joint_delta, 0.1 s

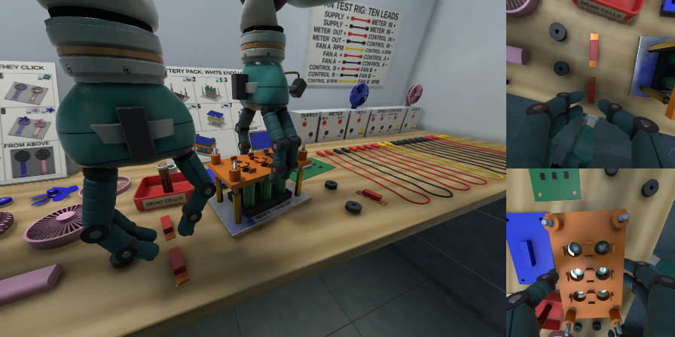R joints 105 46 -79 102 -89 83 51, 464 -50 88, 1 0 -100, -89 -46 -1, 86, tips 0 -52 146, 12 50 146, -12 50 146. L joints 91 49 -71 128 -99 91 36, 344 71 59, 0 0 -100, 46 -89 0, 20, tips 0 19 145, 12 -18 147, -12 -18 146. Torso joints 433. Head -6 25. Camera 195 -10 201, 90 -9 -42, -10 -99 0

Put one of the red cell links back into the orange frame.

R496500498501496497500485t500532497i500476498m500476498 L500500500500500500500499t500500500i500500500m500500500
